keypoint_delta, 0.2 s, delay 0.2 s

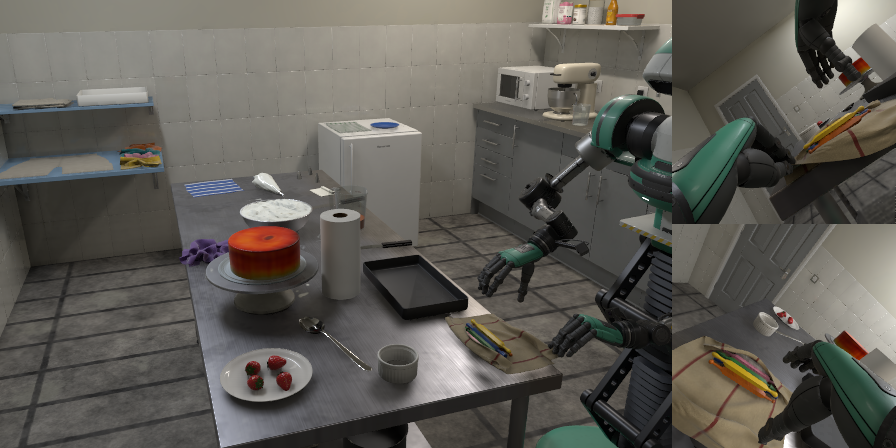R 404 652 1290, -33 94 -13, -87 -35 -35, 92, tips 15 -7 125, 21 100 126, 4 100 125, -13 101 122, -28 100 104. L 493 725 1164, -81 58 -11, 57 82 8, 0, tips 14 -45 124, 21 -51 126, 3 -50 126, -12 -47 122, -28 -49 109. Base. Camera 1594, 0 34 94, 100 1 0

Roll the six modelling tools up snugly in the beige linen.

R446510449549491516535533520t500501500i500499500m500500500r500500500l500500501 L500500500t506467482i498521490m502511494l501499501 B500500500
